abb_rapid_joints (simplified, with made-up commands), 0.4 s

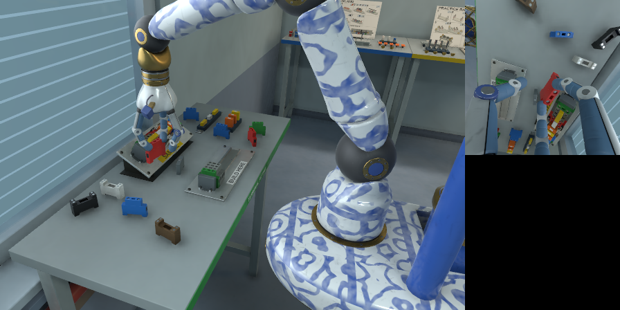R joints -16 23 -28 97 12 63 3, 517 -46 152, 1 0 -100, 95 -31 1, 46, tips 0 -37 147, 24 13 148, -26 13 148. Torso joints 508. Base. Camera 185 649 551, 19 -85 -49, -97 -23 4
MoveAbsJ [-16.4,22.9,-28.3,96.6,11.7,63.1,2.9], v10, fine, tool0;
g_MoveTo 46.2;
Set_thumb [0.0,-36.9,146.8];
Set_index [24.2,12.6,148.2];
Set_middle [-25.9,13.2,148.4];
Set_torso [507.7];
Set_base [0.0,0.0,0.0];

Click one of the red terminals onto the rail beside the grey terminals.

MoveAbsJ [-9.8,17.7,-25.9,103.3,8.6,60.7,-33.6], v150, fine, tool0;
g_MoveTo 31.6;
Set_thumb [0.0,-37.6,146.9];
Set_index [18.3,12.2,146.6];
Set_middle [-19.8,12.1,147.0];
Set_torso [508.8];
Set_base [0.1,0.2,0.0];
